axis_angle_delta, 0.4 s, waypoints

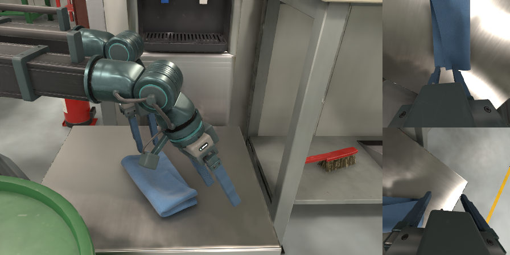R 419 -730 512, 33 -33 -88, -30 -92 24, 76. L 443 -489 488, 10 -12 -99, -96 25 -12, 30. Camera 56 -971 909, 64 57 -52, 68 -74 3

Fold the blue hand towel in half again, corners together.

right position: 0.0 0.0 -2.9; rotation: 0.80 0.60 -0.02 0.1
left position: 0.0 -0.1 -2.9; rotation: 0.99 -0.12 -0.06 0.1
